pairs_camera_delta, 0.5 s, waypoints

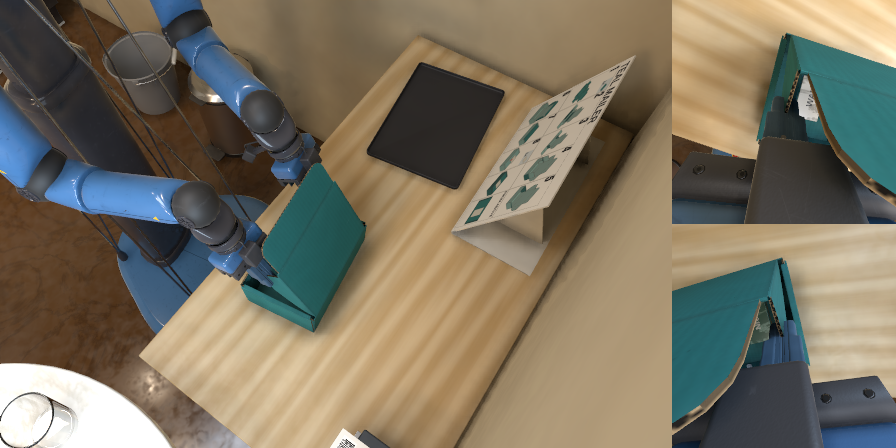R -130 100 1028, 41 59 69, -52 78 -35, 2. L -36 -66 1113, 42 59 69, -38 81 -45, 2. Base. Camera 1912, -4 -47 -88

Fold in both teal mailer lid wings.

R: position x=-6 y=+2 z=+10 rotation rx=-2.1 ry=+3.9 rz=-2.0 grip=+1 | L: position x=-7 y=+3 z=+11 rotation rx=-2.0 ry=+3.7 rz=-2.0 grip=+1 | base forward=+0 left=+0 turn_left=+0.0
